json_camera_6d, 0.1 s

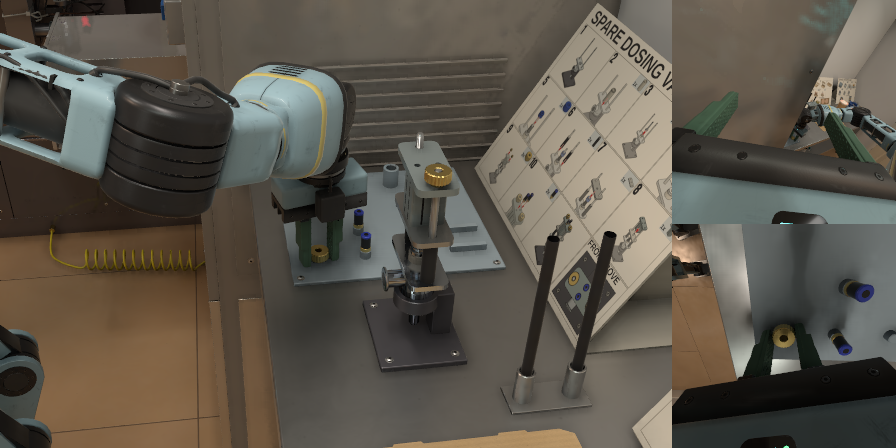R -22 37 1067, -2 83 56, 92 -21 33, 28. L -340 -619 1073, 90 35 -25, -40 46 -80, 110. Base. Camera 646, 2 -83 -56
{"right": {"position": [-0.022, 0.037, 1.067], "rotation": [-0.392, -0.523, 0.757, 0.920, -0.209, 0.333], "gripper": 0.028}, "left": {"position": [-0.340, -0.619, 1.073], "rotation": [0.169, -0.817, -0.551, -0.397, 0.456, -0.797], "gripper": 0.110}, "base": [0.000, 0.000, 0.000]}

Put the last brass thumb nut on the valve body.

{"right": {"position": [-0.022, 0.037, 1.067], "rotation": [-0.392, -0.523, 0.757, 0.920, -0.209, 0.332], "gripper": 0.000}, "left": {"position": [-0.340, -0.619, 1.073], "rotation": [0.169, -0.817, -0.551, -0.397, 0.456, -0.797], "gripper": 0.110}, "base": [0.000, 0.000, 0.000]}
